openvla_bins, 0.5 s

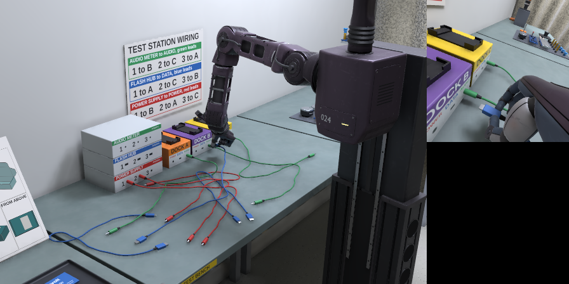R 14 18 1987, -30 76 58, 68 -25 68, 3, tips 16 27 91, 15 48 92, 6 37 55, -8 35 49, -18 35 44. Base. Camera 1642, 1 -93 -37

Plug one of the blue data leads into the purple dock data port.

117 142 142 128 128 128 0 128 127 128 128 129 128 128 128 128 128 129 128 128 128 127 128 128 128
